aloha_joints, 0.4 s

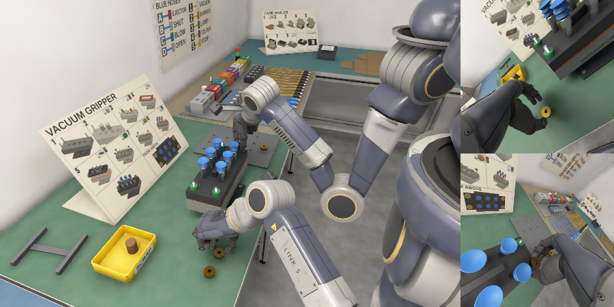R joints -37 21 39 111 -42 -98 35, 450 -278 936, 0 0 -100, 56 -83 0, 18, tips 15 30 124, 24 63 126, 6 64 125, -10 42 56, -22 42 51. L joints -94 2 52 108 -26 -80 39, 390 15 845, 0 0 -100, -100 0 0, 37, tips 15 -21 125, 24 -73 126, 6 -73 126, -10 -40 66, -22 -39 59. Torso joints 616. Base. Camera 194 401 1411, 32 -75 -57, -92 -40 0
[-1.638, 0.043, 0.913, 1.876, -0.451, -1.398, 0.683, 0.38, 0.015, -0.021, 0.125, 0.024, -0.073, 0.126, 0.006, -0.073, 0.126, -0.010, -0.040, 0.066, -0.022, -0.039, 0.059, -0.639, 0.362, 0.681, 1.941, -0.731, -1.704, 0.619, 0.19, 0.015, 0.030, 0.124, 0.024, 0.063, 0.126, 0.006, 0.064, 0.125, -0.010, 0.042, 0.056, -0.022, 0.042, 0.051, 0.616, 0.000, 0.000, 0.000]

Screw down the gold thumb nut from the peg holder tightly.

[-1.638, 0.044, 0.913, 1.876, -0.452, -1.398, 0.682, 0.39, 0.015, -0.021, 0.125, 0.024, -0.073, 0.126, 0.006, -0.073, 0.126, -0.010, -0.040, 0.065, -0.022, -0.039, 0.059, -0.637, 0.361, 0.682, 1.940, -0.729, -1.703, 0.618, 0.35, 0.015, 0.022, 0.124, 0.024, 0.073, 0.126, 0.006, 0.073, 0.125, -0.009, 0.041, 0.059, -0.021, 0.041, 0.053, 0.616, 0.000, 0.000, 0.000]
